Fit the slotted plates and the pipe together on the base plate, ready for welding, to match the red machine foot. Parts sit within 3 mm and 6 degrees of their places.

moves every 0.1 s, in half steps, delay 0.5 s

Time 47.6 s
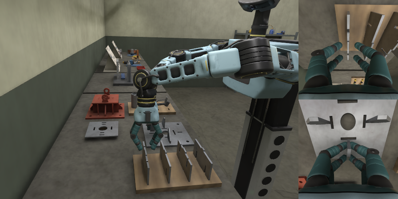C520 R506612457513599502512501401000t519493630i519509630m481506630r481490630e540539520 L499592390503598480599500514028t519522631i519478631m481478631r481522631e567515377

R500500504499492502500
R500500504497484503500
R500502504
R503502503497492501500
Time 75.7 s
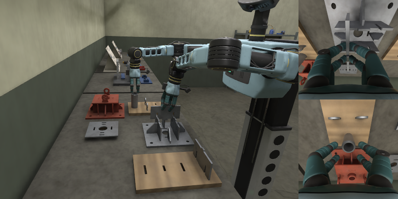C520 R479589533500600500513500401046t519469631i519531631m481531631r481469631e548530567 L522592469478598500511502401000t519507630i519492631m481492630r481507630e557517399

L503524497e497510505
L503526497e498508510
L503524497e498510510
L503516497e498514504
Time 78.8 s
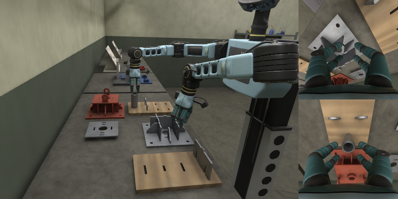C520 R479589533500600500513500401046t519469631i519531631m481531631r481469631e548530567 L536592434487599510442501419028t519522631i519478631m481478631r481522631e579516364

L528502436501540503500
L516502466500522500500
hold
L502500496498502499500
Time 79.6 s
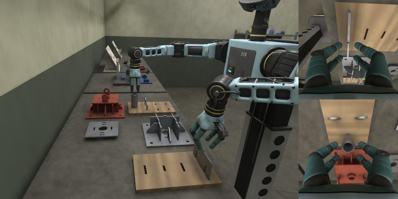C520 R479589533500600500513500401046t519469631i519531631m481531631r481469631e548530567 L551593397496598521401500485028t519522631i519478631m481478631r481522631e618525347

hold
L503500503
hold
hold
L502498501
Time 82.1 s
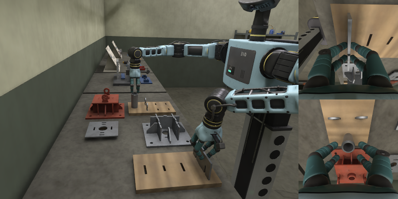C520 R479589533500600500513500401046t519469631i519531631m481531631r481469631e548530567 L551603397497598520401500486004t519511631i519491632m481491632r481511632e615526347

L488414530498476499500
L481402551495460497500
L467412575493440497500e429454515
L459432593494426495500e401446529
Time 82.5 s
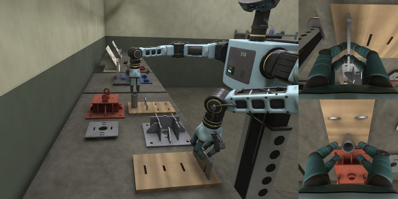C520 R479589533500600501513501401046t519469631i519531631m481531631r481469631e548530567 L551603397497598521401500486000t519509630i519493631m481493631r481509630e615526347

L455458602495416497500e387442544
L452474608496412498500
L454488609497410501500
L453494611500410504500
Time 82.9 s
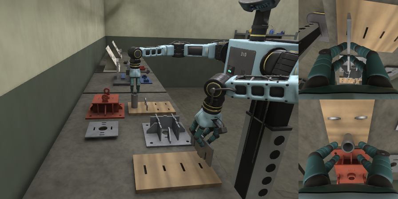C520 R479588533500600501513501401046t519469631i519531631m481531631r481469631e548530567 L549590401495598519404500473000t519509630i519493631m481493631r481509630e613524347

L453502611501410507500
L453508611503412508500e402476602
L458518600505418509500
L464524587505430509500
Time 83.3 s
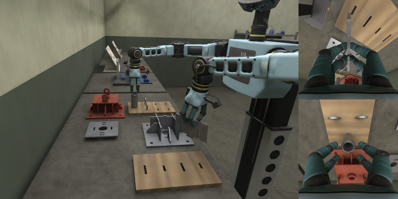C520 R478589533500600501513501401046t519469631i519531631m481531631r481469631e548531567 L540581418490599511428500431000t519509630i519493631m481493631r481509630e594514354

L476526562503450508500
L485520537504468506500
L493510515502484505500
hold
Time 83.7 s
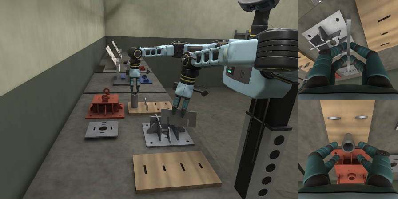C520 R479589533500600501513501401046t519469631i519531631m481531631r481469631e548530567 L531581437484599502475498403000t519509630i519493631m481493631r481509630e575509370

L503498499
hold
hold
L501498498503502499500
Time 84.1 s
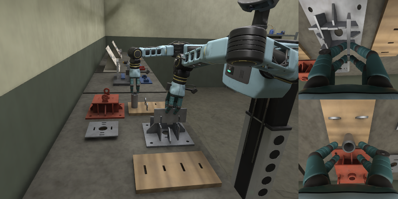C520 R478589534500600500513500401046t519469631i519531631m481531631r481469631e548530567 L525586450480598497510499401000t519509630i519493631m481493631r481509630e565509384

L502500496504502500500
L502502496504502500500
L502504496
L503508499t500480489r500470479
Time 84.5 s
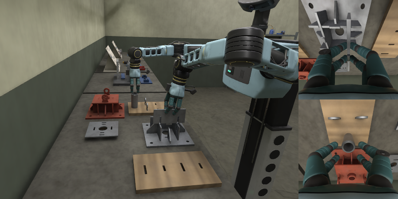C520 R479589533500600500513500401046t519469631i519531631m481531631r481469631e548530567 L525587450479598497513500401000t519509630i519493631m481493631r481509630e564509384

L503514499
L504520500
L503524497
L504524495
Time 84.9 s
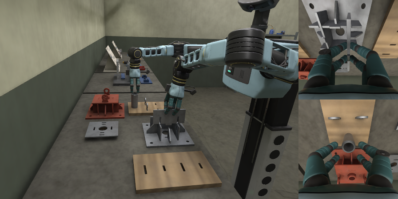C520 R479589533500600500513500401046t519469631i519531631m481531631r481469631e548530567 L525587450479598499512502401000t519509630i519493631m481493631r481509630e565510383

L504522495
L504520495
L503518497e497508503
L503520499e496508505
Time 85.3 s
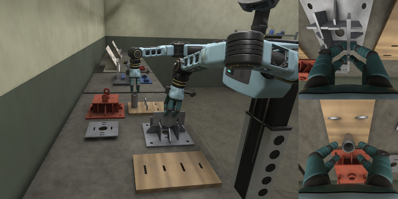C520 R479589533500600500513500401046t519469631i519531631m481531631r481469631e548530567 L525590450480598500512502401000t519509630i519493631m481493631r481509630e564512383

L503522499e495508506
L503524499e495512506
L503526499e495514506
L503522499e496514505
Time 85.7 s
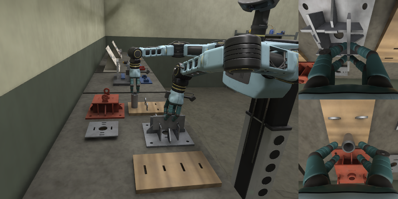C520 R479589533500600500513500401046t519469631i519531631m481531631r481469631e548530567 L525595450480598500512502401000t519509630i519493631m481493631r481509630e563514384

L503518499e496514505
L503514499e497512501
L503512499e497510501
L503510499e497504505
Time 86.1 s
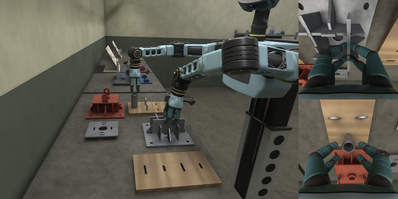C520 R479589533500600500513500401046t519469631i519531631m481531631r481469631e548530567 L525600449480598500512502401000t519509630i519493631m481493631r481509630e563516384

L503508499
hold
hold
hold
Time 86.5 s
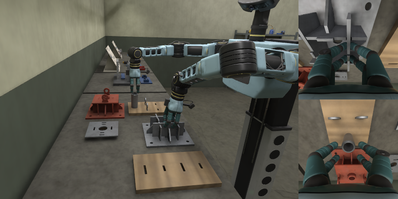C520 R479589533500600500513500401046t519469631i519531631m481531631r481469631e548530567 L525604449480598500512502401000t519509630i519493631m481493631r481509630e562518385

R501512498t500505500i500495500m500495500r500505500 L503504499t500485493i500525485m500525485r500476485
R499524497 L503502499t500495498i500509496m500509496r500491496
R500534500t500505500i500495500m500495500 L503500499t500501500i500499500m500499500r500501500
R500534500t500505500i500494500m500494500r500505500 L503498499t500503500i500497500m500497500r500503500
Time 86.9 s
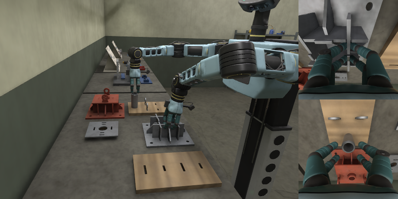C520 R479589533500600500513500401046t519469631i519531631m481531631r481469631e548531567 L525606449479598500512502401000t519509630i519493631m481493631r481509630e562518386

R503528499t500505500i500494500m500494500r500505500 L503490499t500505500i500495500m500495500r500504500
R503518499t500505500i500494500m500494500r500505500 L501480498t500518500i500480499m500480499r500517500
Rt500505500i500494500m500494500r500505500 L490458493505500498500t500518500i500480500m500480500r500519500
Rt500505500i500499500m500494500r500505500 L471440487512500497500t500512500i500485500m500485500r500514500
Rt500505500m500494500r500505500 L437436473523500493500r500506500
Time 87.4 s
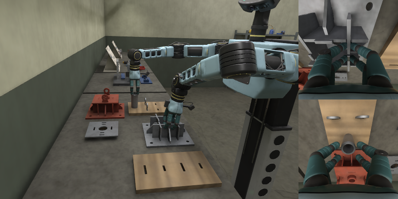C520 R478592533500600500513500401038t519473631i519527631m481527631r481473631e547532567 L525605450479598500512502401002t519510630i519492631m481492631r481510630e562518386

Rt500500499m500500499r500505500 L407444463534502489500
R501500498t500499499m500500499r500505500 L385472453543502487500e511542472
Rt500510497i500485495m500484494r500511496 L378504450546502486500e495566496
R503494497t500519493i500473488m500471487r500522489 L387540454543502489500e484578519
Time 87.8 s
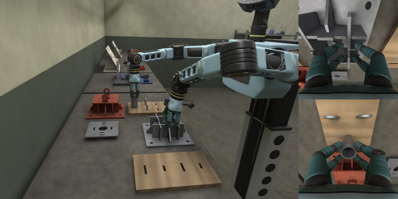C520 R478597533500600500513500401026t519479631i519522632m481520631r481478631e547534566 L524602449480598500512503401031t519525631i519478631m481478631r481523631e562517384

R506486492t500525489i500464481m500464480r500532482 L408562462536502490500e480582539
R517474477i500466482m500466481r500531482 L437564473524500496500
R530462454 L464552483516500499500
R551456424 L486532491
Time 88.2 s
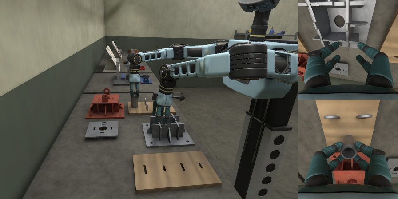C520 R478596533500600500513500401026t519480631i519522632m481520632r481482631e547534566 L510593444486597518511520403041t519529631i519471631m481471631r481529631e566519378

R566452396t498521490
R574452382e489486482
R577448377e481482469
R577450377e478482461
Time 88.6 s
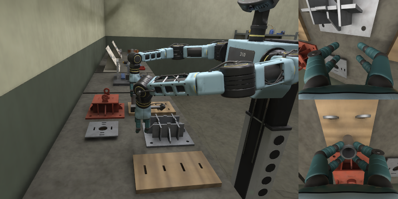C520 R479595532500600501513501401019t520484630i519519631m481516631r481485630e548533567 L491601438494591540513541410042t519529631i519471631m481471631r481529631e563532383

R578452375e473486448
R578452375e471486438
R579452373e472484432
R580452374e474484424
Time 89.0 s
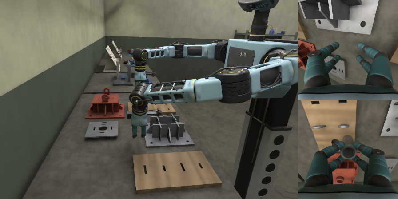C520 R488588516499600501513501401019t520484630i519519631m481516631r481485630e547531566 L489605437494590544513544411042t519529631i519471631m481471631r481529631e562536385

R580454376e476480414
R574460382
R568472391
R556496413
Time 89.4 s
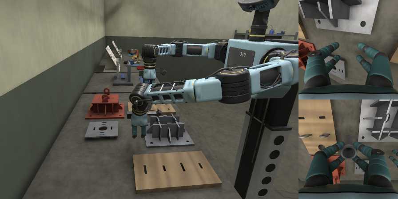C520 R502580495499600501512501401019t520484630i519519631m481516631r481485630e543528559 L489605437494590543513544411042t519529631i519471631m481471631r481529631e562536385

R542528438
R524560467
R512582488
R504590500
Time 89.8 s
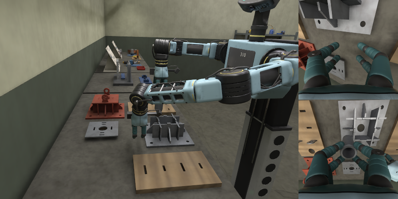C520 R515573473500600501513501401019t520484630i519519631m481516631r481485630e539525545 L489605437494590543513544411042t519529631i519471631m481471631r481529631e562537385

R503586503e503536503
R501566503e503526499
R504544502e503520499
R504522502e502512501
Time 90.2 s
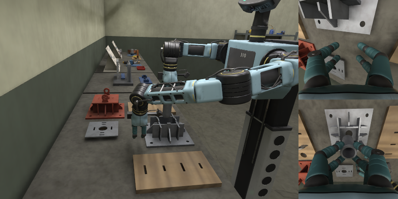C520 R523577460500600501513501401019t520484630i519519631m481516631r481485630e538527534 L489605436494590543513544411042t519529631i519471631m481471631r481529631e562537385

Re501504503
hold
Ri501466481m501467481r501529483
hold
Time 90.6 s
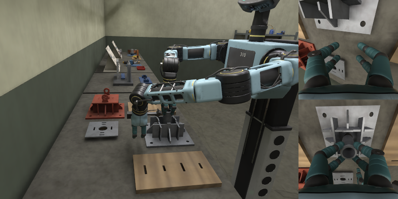C520 R523592459500600501513501401019t520484630i519519631m481516631r481485630e538533534 L489605437494590543513544411042t519529631i519471631m481471631r481529631e562536385

hold
Ri501466481m501467481r501530483
Ri501466481m501467481r501530483
R501496503i501466481m501467481r501530483
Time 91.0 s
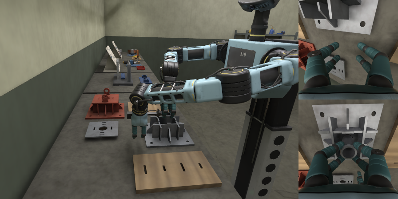C520 R523595459500600500513500401019t520484630i519519631m481516631r481485630e538535534 L489605437494590543513544411042t519529631i519471631m481471631r481529631e562536385

Ri501466481m501467481r501530483
Ri501466481m501467481r501530482
R504496502i501466481m501467481r501530482
Ri501466481m501467481r501530482
Ri501466481m501467481r501530482
R502496501496500498500i502466481m502467481r502530482
R501496503493500497500i502466481m502467481r502530482
R503498503491500496500i502466481m502467481r502530482
R503500503i502466481m502467481r502530482
R503502503i502466481m502467481r502530482
R502504501i502466481m502467481r502530482
R502506501t498521491i502466481m502467481r502530483
